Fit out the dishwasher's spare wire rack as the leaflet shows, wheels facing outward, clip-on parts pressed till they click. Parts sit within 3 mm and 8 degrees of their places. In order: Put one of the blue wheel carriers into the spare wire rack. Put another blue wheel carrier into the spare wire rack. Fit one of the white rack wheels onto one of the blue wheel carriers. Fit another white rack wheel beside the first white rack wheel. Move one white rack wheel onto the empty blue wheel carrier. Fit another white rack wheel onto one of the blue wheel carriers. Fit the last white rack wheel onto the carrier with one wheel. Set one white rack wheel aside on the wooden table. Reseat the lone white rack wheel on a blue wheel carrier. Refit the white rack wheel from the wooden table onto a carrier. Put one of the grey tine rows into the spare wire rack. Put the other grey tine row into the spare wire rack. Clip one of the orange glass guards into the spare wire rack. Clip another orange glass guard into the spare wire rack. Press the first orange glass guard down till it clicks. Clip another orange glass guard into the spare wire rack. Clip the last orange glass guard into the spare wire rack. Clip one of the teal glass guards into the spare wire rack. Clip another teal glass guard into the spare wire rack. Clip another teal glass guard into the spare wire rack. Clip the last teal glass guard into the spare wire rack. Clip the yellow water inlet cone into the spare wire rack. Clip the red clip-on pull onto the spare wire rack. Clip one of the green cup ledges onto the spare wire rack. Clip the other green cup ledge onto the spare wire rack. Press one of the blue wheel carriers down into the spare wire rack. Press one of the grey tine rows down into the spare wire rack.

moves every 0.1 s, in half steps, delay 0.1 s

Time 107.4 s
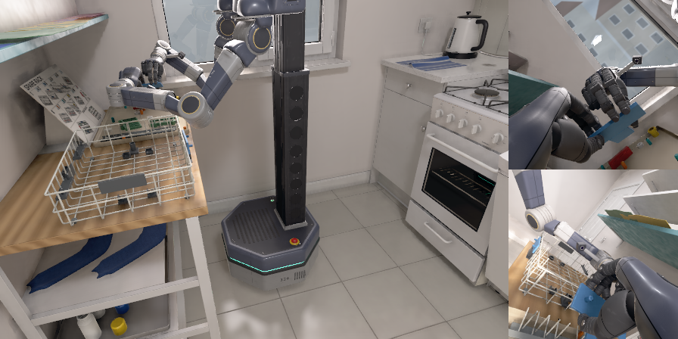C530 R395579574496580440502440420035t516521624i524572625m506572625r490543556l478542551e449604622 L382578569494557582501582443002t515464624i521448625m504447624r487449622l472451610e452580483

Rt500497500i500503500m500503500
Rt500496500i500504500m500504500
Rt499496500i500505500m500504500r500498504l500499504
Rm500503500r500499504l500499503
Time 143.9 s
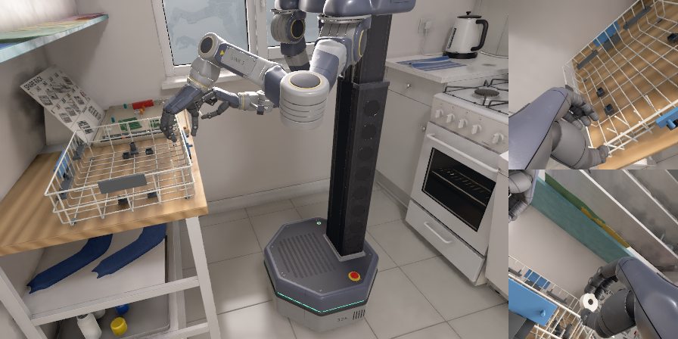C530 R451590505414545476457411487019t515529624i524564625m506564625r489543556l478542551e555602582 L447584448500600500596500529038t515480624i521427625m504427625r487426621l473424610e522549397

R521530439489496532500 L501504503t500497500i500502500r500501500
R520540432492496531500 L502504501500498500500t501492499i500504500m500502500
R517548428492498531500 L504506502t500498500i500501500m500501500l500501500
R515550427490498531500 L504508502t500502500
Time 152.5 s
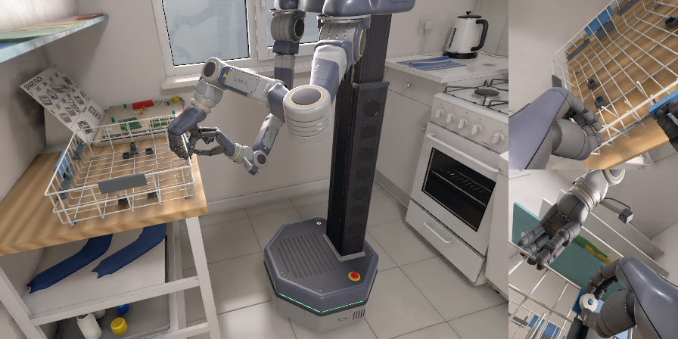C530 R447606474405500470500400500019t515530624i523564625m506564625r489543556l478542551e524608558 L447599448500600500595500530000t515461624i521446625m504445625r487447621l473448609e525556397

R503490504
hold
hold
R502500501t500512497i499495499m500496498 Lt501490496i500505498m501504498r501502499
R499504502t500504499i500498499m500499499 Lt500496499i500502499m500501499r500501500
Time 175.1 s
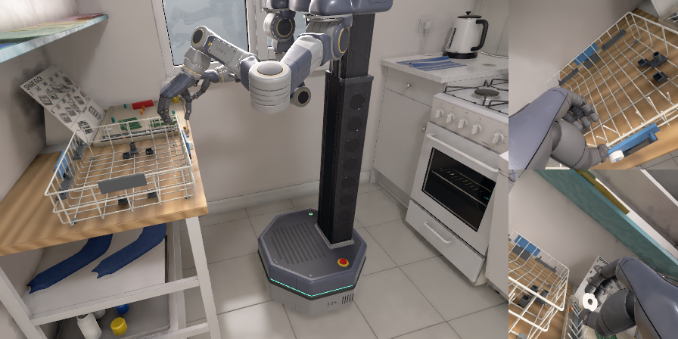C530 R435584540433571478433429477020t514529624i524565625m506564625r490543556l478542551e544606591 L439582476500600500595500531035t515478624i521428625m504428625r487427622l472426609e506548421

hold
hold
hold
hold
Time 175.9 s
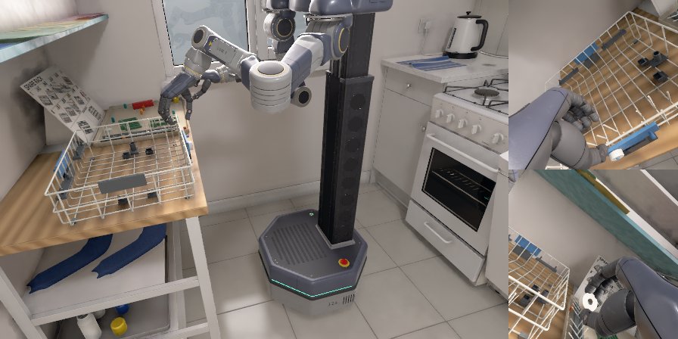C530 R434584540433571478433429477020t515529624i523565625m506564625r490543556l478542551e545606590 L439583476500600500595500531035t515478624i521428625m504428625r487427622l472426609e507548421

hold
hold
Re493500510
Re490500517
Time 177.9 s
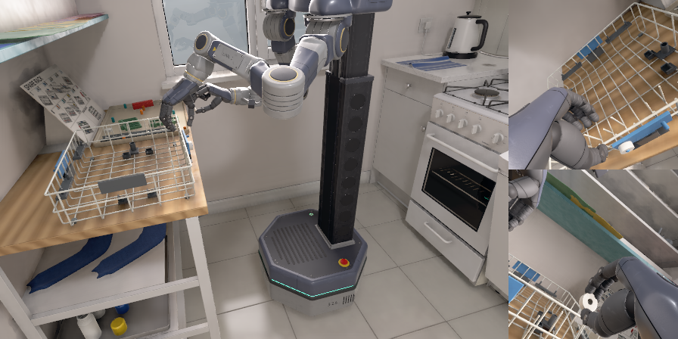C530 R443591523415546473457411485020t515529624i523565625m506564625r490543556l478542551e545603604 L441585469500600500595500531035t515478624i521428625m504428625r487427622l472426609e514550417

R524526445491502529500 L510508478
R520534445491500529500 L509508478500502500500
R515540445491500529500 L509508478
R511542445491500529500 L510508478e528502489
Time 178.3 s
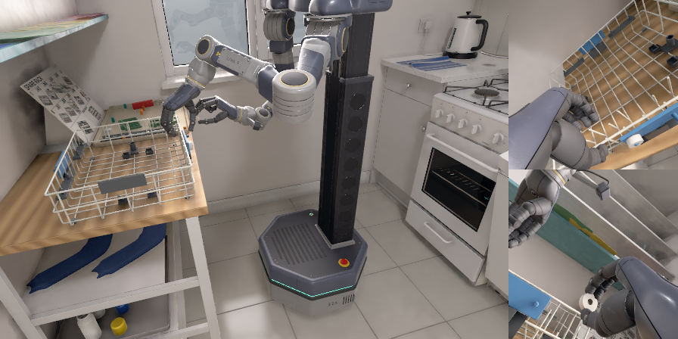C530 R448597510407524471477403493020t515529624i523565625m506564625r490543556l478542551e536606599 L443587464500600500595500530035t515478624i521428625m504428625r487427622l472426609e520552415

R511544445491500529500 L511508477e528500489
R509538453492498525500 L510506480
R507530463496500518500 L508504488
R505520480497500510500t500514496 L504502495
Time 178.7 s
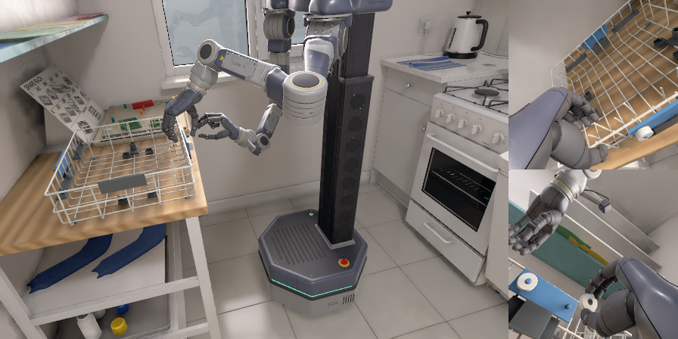C530 R450604499405503470497400499020t515529624i523565625m506564625r490543556l478542551e526609587 L445589459500600500595500530035t515478624i521428625m504428625r487427622l472426609e525553413

R503508495 L503500499
hold
hold
hold
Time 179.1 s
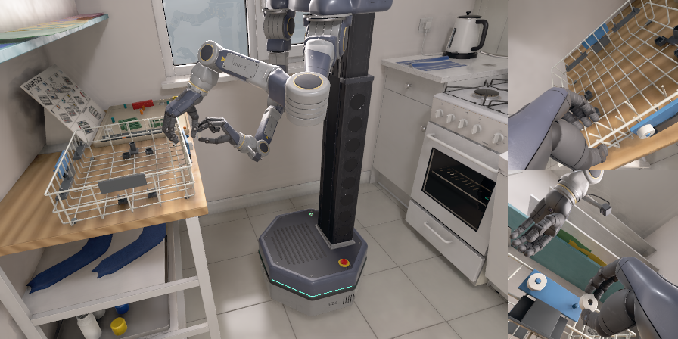C530 R450606497405500470500400500019t514530624i523565625m506564625r490543556l478542551e523609582 L445590458500600500595500530035t515478624i521428625m504428625r487427622l472426609e526553412

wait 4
R499498502 L501504503i500499500r500501500l500501500
R497498501 L501512503t500495500i500501500m500502500r500504500l500503500
R494498499 L499520502t500497501i500502501m500503500
R492498498 L499524502t500498500i500501500m500501500r500505500l500504500
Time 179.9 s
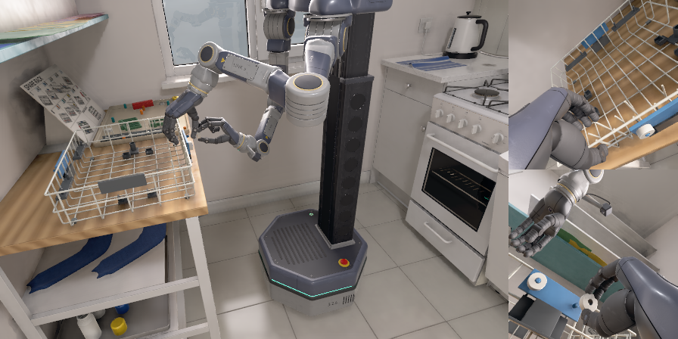C530 R449606497405500470500400500019t514530624i523565625m506564625r490543556l478542551e523609582 L445591458500600500595500530034t515478624i521428625m504428625r487429622l472427609e527554413

R492498498 L500526504t500493498i500505499m500503499
R494500499 L500526504t500499500i500503500m500502500r500503500l500503500
R495500497 L501520503t500496500i500503500
R493498497 L502514501t500501501m500502500r500503500l500503500
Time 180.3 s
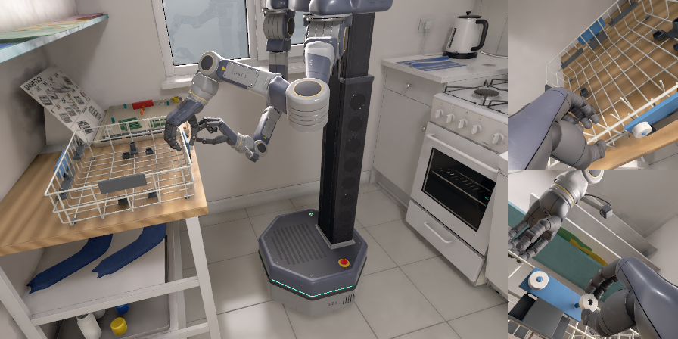C530 R447606496405500470500400500019t514530624i523565625m506564625r490543556l478542551e523609581 L444597458500600500595500530025t515472623i521432625m504432625r487434622l472431609e527558413

R492498498 L502506501t500497500i500505500m500505500r500505500l500505500
R494498499 Lt500497500i500504500m500505500r500505500l500506500
R494498499 Li500504500m500505500r500505500l500506500
R492500498 Lt500497500i500505500m500505500r500505500l500506500
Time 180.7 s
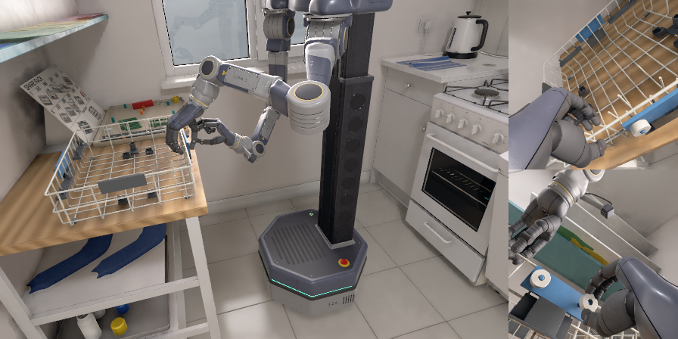C530 R446606495405500470500400500019t514530624i523565625m506564625r490543556l478542551e522608580 L444599458500600500595500530019t515470624i521436625m504436625r487438622l472436609e528559414

R492500498 Lt500497500m500505500r500505500l501506500
R496498500 Lt500497500i500505500m500505500r500506500l501506500
Rt502514496 Lt500497500i500505500m500505500r500506500l500505500
R499498502 Lt500497500i500505500m500505500r500502500
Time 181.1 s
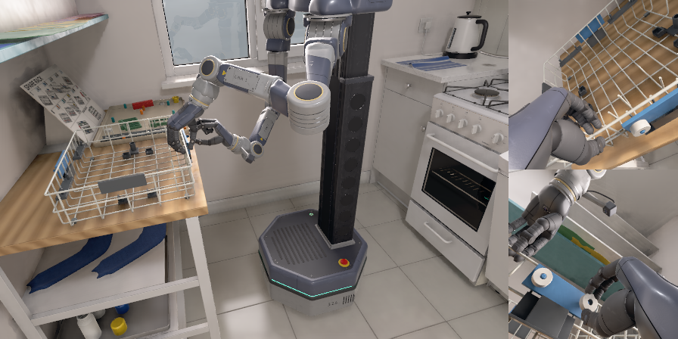C530 R444606494405500470500400500019t514530624i523565625m506564625r490543556l478542551e521608579 L444599458500600500595500530010t515467624i521441625m504442625r487444622l473444609e528559414

Lt499496500i500505500m500505500r501500499
Li500505500m500501500
Lt500496500i500501499
R501498503 Lt501497499i500503499m500503499r500501500l501504500
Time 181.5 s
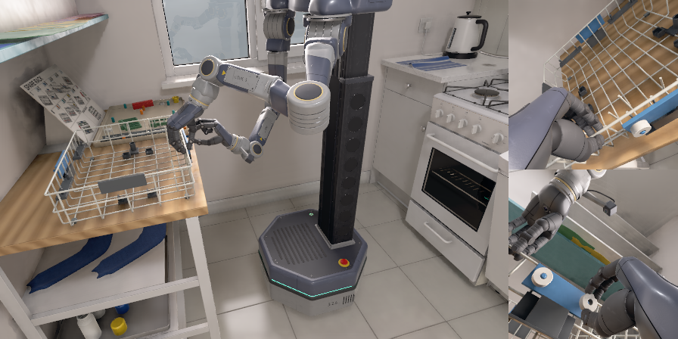C530 R444606494405500470500400500019t514530624i523565625m506564625r490543556l478542551e521608579 L444599458500600500595500530003t515463624i521446626m504446626r488445622l472447609e528559414

R499498502 Lt501491497i500506497m501505498r500501499
R497498501 Lt502485494i499510496m501507497r500503499
R496498500 Li499510496
R496500500 Lt501485494i499510496m500507497r500502499
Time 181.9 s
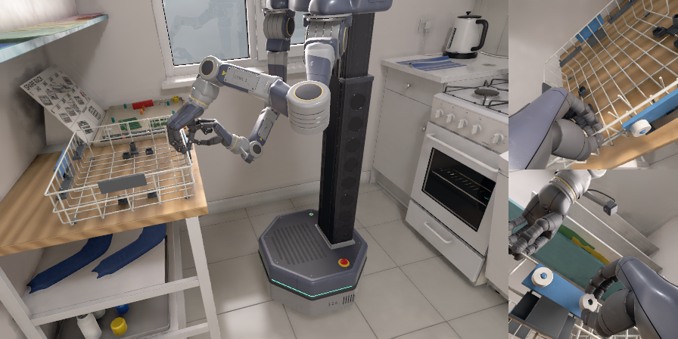C530 R443606494405500470500400500019t514530624i523565625m506564625r490543556l478542551e521608578 L444599458500600500595500530000t515462624i521447625m504446626r488445621l473450610e528559414

R496500500
R496498500
R495498502
hold
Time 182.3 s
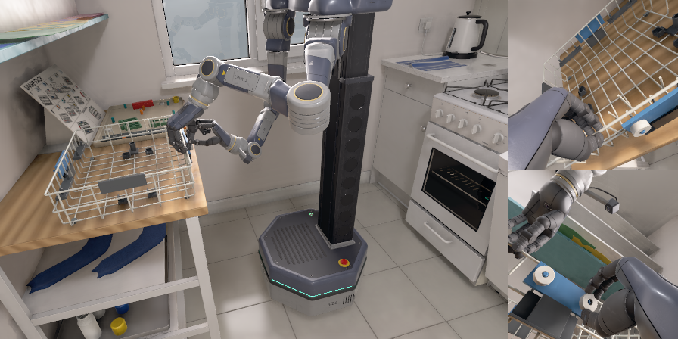C530 R442606494405500470500400500019t514530624i523565625m506564625r490543556l478542551e520608577 L444599458500600500595500530000t515461624i521447625m504447626r487446621l473451609e528559414

hold
hold
R497498501
R494498499
R492498498
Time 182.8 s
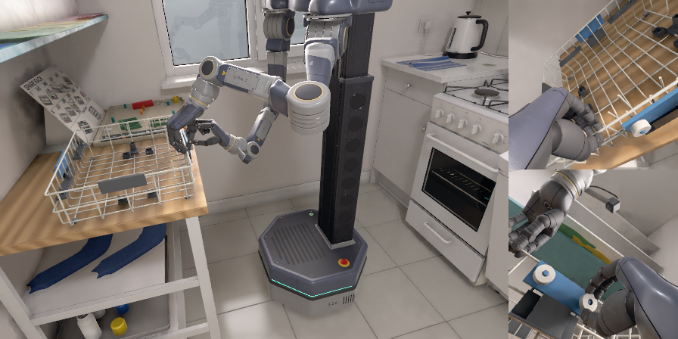C530 R441606493405500470500400500019t514530624i523565625m506564625r490543556l478542551e520608577 L444599458500600500595500530000t515461623i521447625m504446626r487446621l473451609e528559414

R491500500
R493500501
R491498500
R489498499
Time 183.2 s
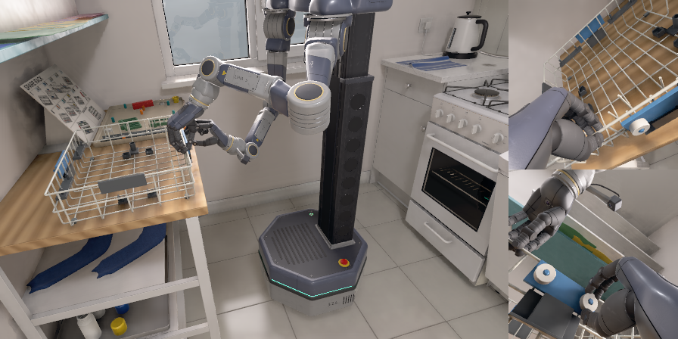C530 R440606493405500470500400500019t514530624i523565625m506564625r490543556l478542551e519608576 L444599458500600500595500530000t515461623i521446625m504446626r487445621l473451609e528559414

R487500498
Lt502486495i499511496m501508496r501501500
hold
hold
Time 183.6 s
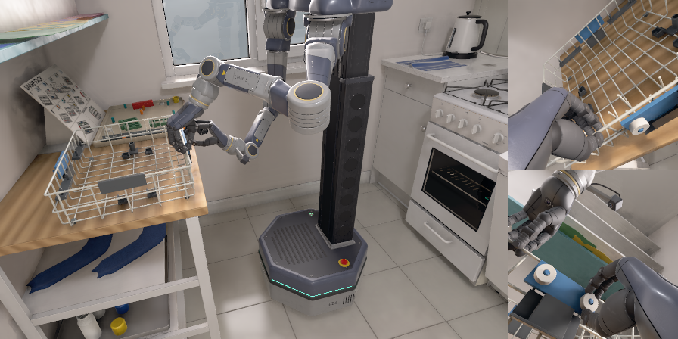C530 R439606493405500470500400500019t514530624i523564625m506564625r490543556l478542551e519608576 L444599458500600500595500530000t515461623i521446626m504446626r487445621l473451609e528559414

R495500502
R498500504
R503498504
R506498505
R511498505
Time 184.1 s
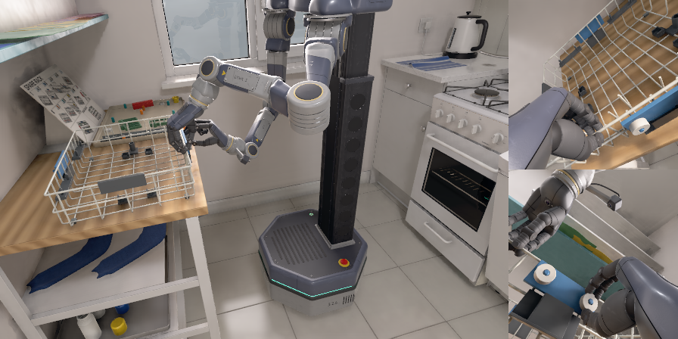C530 R440606493405500470500400500019t514530624i523564625m506564625r490543556l478542551e519608576 L444599458500600500595500530000t516461624i521446626m504446626r488445622l473451609e528559414

R512498503
R510498503
hold
hold
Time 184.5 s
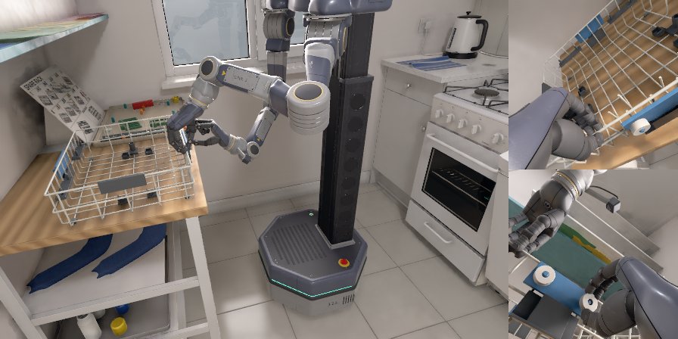C530 R441606493405500470500400500019t514530624i523565625m506564625r490543556l478542551e520608577 L444599458500600500595500530000t516461624i521447626m504446626r488445622l473451609e528559414

hold
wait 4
R509498504
R515498505
R517498506
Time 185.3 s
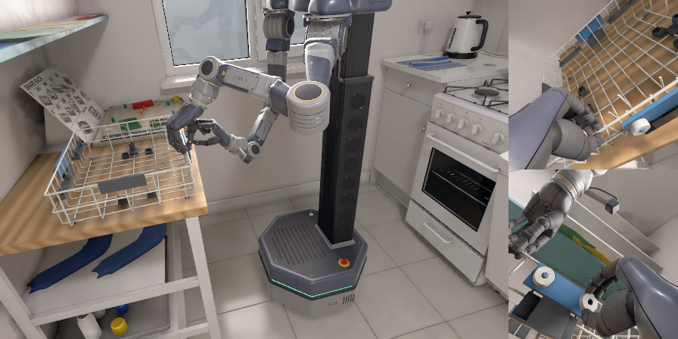C530 R442606494405500470500400500019t514530624i523565625m506564625r490543556l478542551e520608577 L444599458500600500595500530000t516461624i521447626m504446626r488445622l473451609e528559414

R516496508
hold
hold
hold
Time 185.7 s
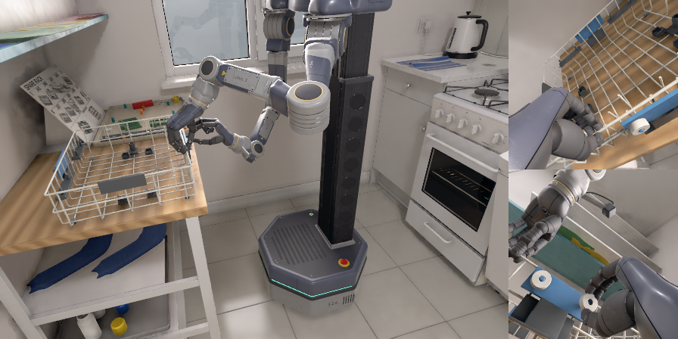C530 R445606494405500470500400500019t514530624i523565625m506564625r490543556l478542551e521608579 L444599458500600500595500530000t516461624i521446626m504446626r488445622l473451609e528559414

R497498501t502518494i499490496m500492497
R493498501t502519494 Lt501487495m500509495r500501500
R489500499t503521493i499487496m500490496
R492500498
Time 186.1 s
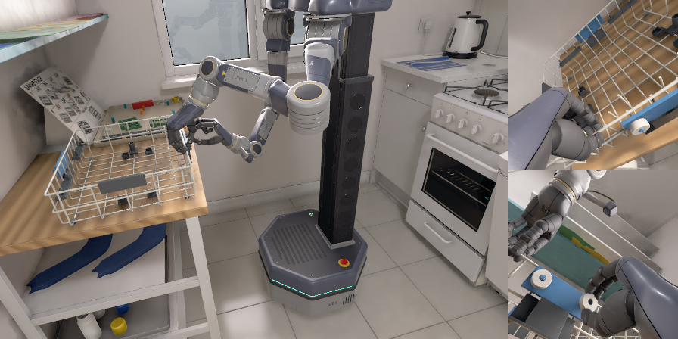C530 R443606494405500470500400500019t514530624i523564624m506564625r490543556l478542551e521608579 L444599458500600500595500530000t516461624i521447626m504446626r488445622l473451609e528559414

R492498498
R491498500
R492498498
R492498498
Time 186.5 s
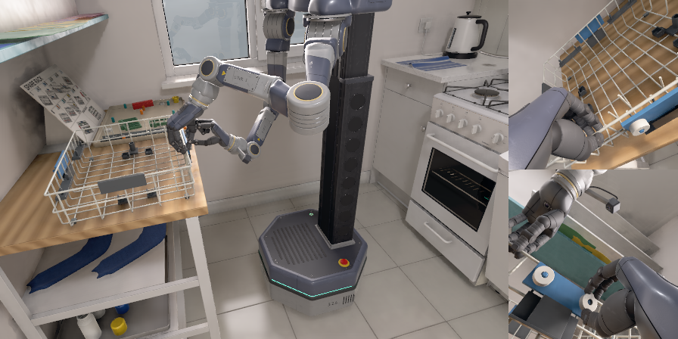C530 R441606493405500470500400500019t514530624i524563625m507564625r490543556l478542551e520608577 L444599458500600500595500530000t516461624i521447626m504447626r488445622l473451609e528559414

R492498498
R491498500
R491500500
R487500498
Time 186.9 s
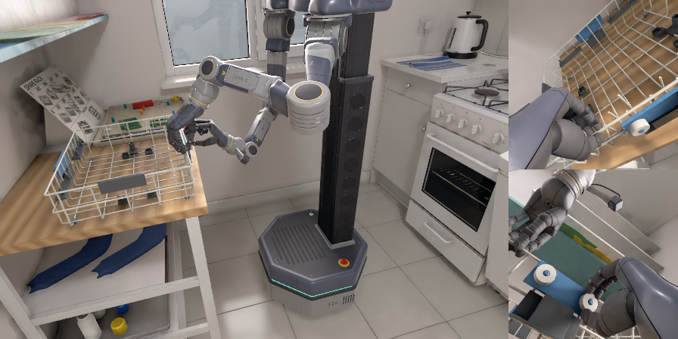C530 R440606493405500470500400500019t514530624i524563625m507564625r490543556l478542551e519608576 L444599458500600500595500530000t516461624i521446626m504446626r488445622l473451609e528559414

R485500499
R483500498
R483498498
Rt503522493i498490497m499489496
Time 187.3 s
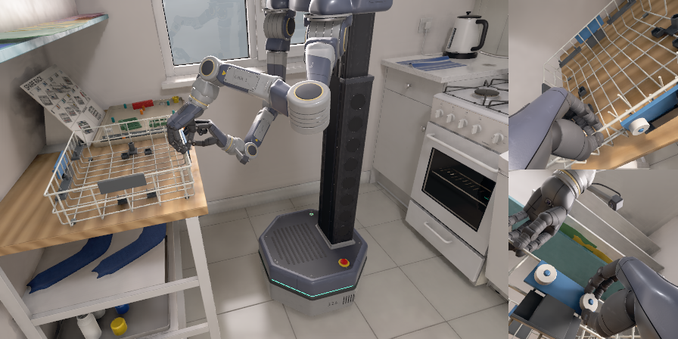C530 R439606493405500469500400500019t514530624i524563625m507564625r490543556l478542551e518608576 L444599458500600500595500530000t516460623i521446626m504446626r488445622l473451609e528559414

Li499513495r500502499
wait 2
R496498500
R501498503
R507498503
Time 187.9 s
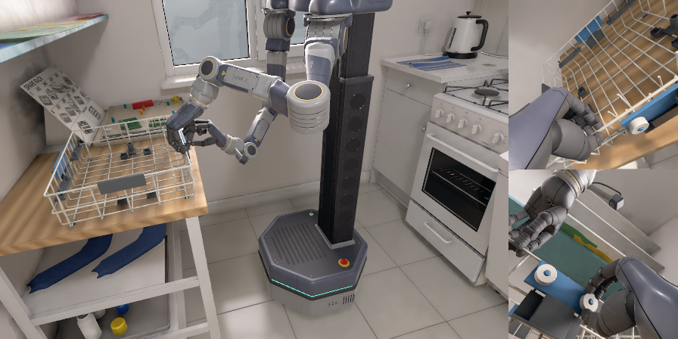C530 R438606492405500470500400500018t514530624i524563625m506564625r490543556l478542551e518608575 L444599458500600500595500530000t516460623i522446626m504446626r488445622l473451609e528559414

R513498506
R514498507
R515498505
Lt500489496m501510495
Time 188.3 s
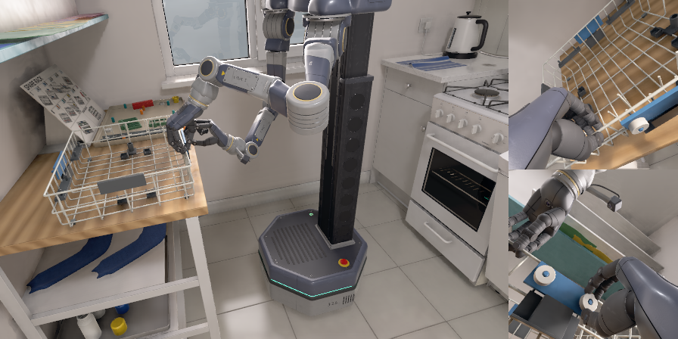C530 R440606493405500470500400500019t514530624i524564625m506564625r490543556l478542551e519608577 L444599458500600500595500530000t516460623i522446626m504446626r488445622l473451609e528559414

hold
hold
R499496502
R496496500
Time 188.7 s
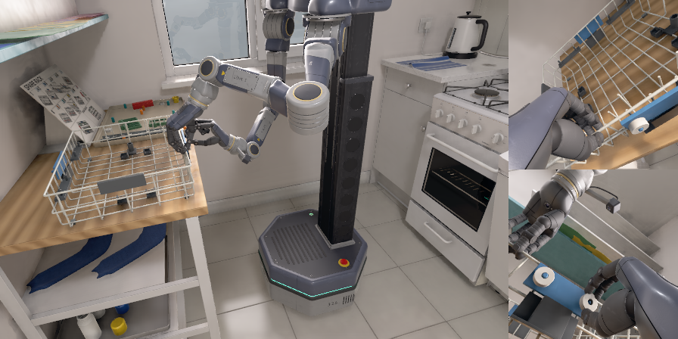C530 R441606493405500470500400500019t514530624i524564625m506564625r490543556l478542551e519608577 L444599458500600500595500530000t516460623i522446626m504446626r488445622l473451609e528559414

R494498499
R496498500t502516495i499492498m500492497
Rt500506499i500497499m500497499
Rt500499500i500501500m500501500
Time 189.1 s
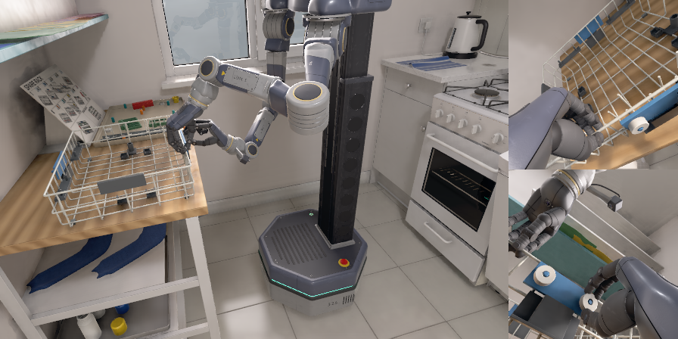C530 R439606493405500470500400500019t514530624i524564625m506564625r490543556l478542551e519608576 L444599458500600500595500530000t516460623i522446626m504446626r488445622l473451609e528559414

Rt500498500i500502500m500502500
Rt500498500i500503500m500503500
hold
hold
